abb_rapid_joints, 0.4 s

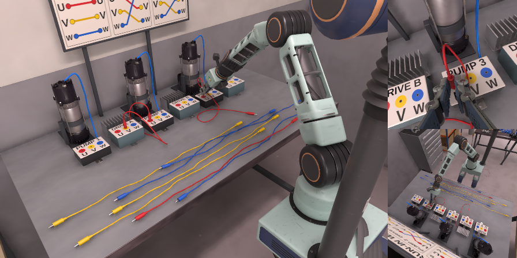R joints 23 39 4 90 38 11 -50, 734 -210 83, 68 -8 -72, -11 -99 1, 11. Torso joints 244. Base. Camera -204 596 715, 65 -51 -56, -63 -77 -4
MoveAbsJ [23.2,38.9,4.5,90.0,38.2,11.1,-50.0], vmax, fine, tool0;
g_MoveTo 10.6;
Set_torso [244.0];
Set_base [0.0,0.0,0.0];

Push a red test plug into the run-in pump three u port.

MoveAbsJ [24.0,40.5,5.6,90.0,38.4,9.9,-50.8], vmax, fine, tool0;
g_MoveTo 0.1;
Set_base [0.0,0.2,0.0];
